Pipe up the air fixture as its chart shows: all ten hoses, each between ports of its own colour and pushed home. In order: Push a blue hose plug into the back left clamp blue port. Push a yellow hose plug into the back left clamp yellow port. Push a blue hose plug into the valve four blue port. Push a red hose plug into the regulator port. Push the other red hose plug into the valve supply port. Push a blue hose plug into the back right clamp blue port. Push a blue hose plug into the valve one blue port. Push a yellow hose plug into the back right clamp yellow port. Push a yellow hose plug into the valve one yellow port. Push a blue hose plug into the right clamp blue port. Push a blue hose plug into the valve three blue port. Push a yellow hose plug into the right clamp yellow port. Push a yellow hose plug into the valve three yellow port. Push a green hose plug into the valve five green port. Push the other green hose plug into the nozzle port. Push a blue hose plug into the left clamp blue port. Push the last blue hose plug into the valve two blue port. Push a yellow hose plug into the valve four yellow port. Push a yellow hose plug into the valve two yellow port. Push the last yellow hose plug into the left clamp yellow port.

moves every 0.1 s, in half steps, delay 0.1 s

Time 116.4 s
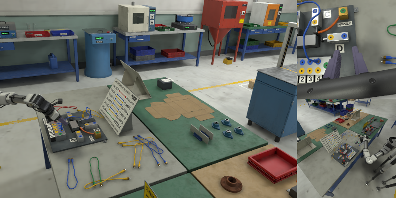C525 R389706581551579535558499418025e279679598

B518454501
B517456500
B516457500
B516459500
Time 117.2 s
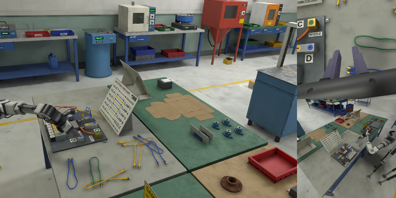C525 R411706556550579535558500418025e303679571

B510472500
B509476500
B508479500
B507483500
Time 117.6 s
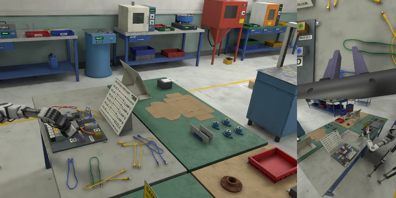C525 R419706547550579535558500419025e310679563

B505487500
B503491500
B502495500
hold
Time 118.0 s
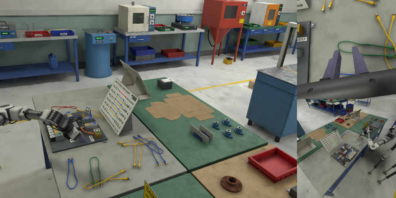C525 R423706543550579535558500419025e313679560

hold
hold
hold
hold
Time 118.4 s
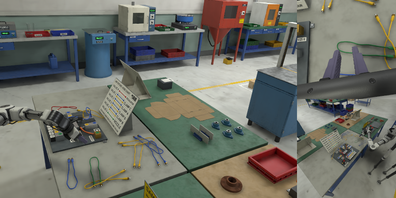C525 R423706543551579535558499418025e313679560

R499500503505506502500
R499500507511512506500
R498500510519518509500
R498500510522522512500
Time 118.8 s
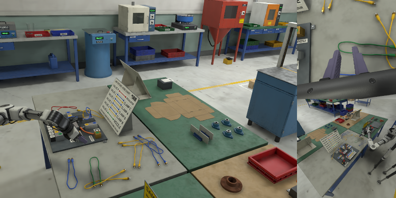C525 R422706544550578537553505416025e313676560

R496502510523524514500
R496500512526524515503
R496502510526524515500
R497504508525522518500e505458507
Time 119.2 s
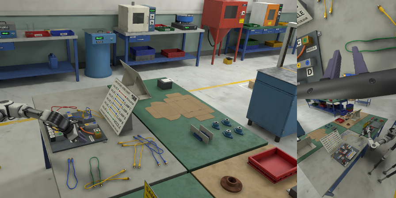C525 R422706546549576542535528410025e312670561

R495506509525522518500e508456503
R495506509525522518495
R495506509525520518500
R497508508524520521500
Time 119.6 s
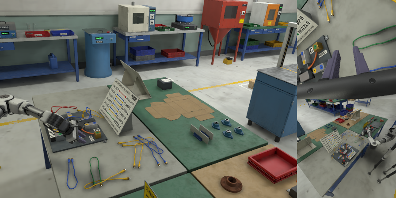C525 R421707548546575547519544412028e314662562

R497506508524520522505
R497506508524520522500
R494506507523518523500
R494508507523518523500
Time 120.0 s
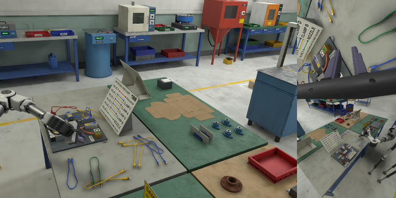C525 R420708550541573555496561421023e318655562

R493510505521518526500e529458497
R494508502521518526500
R494508502521516526503
R494508502520516526500
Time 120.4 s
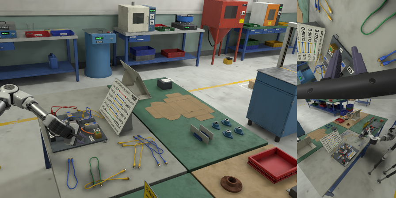C525 R419710550536571560478569431026e324647561

R494510502519516529495
R494510502519514529500
R494510502519514529500
R494510500517514532500
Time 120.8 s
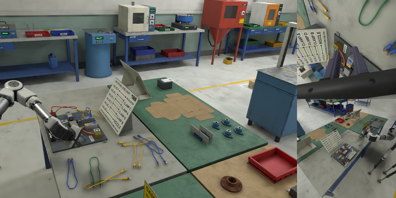C525 R418712551528569567454571446021e331642560

R493510499516514532500
R490510498514512533500e545474488
R487512495514510533500e543476489
R484512492514510533503e542482487
